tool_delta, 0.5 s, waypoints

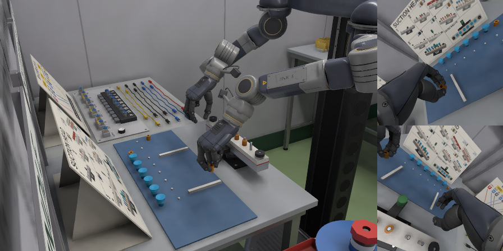R 21 500 1068, 0 100 1, -90 0 -44, 28, tips 15 25 124, 24 68 125, 6 69 125, -10 41 63, -22 39 58. L 45 531 815, -1 100 0, 90 0 43, 7, tips 15 -34 124, 24 -55 125, 6 -56 125, -10 -42 56, -22 -42 51. Base. Camera 625, -2 45 90, 100 3 0

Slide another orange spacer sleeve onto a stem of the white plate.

R408585527500500500501t499499500i500500500m500500500r500500503l500500502 L531619464499500500493t501489497i499507498m500504498r500499499l500500500 B500500500
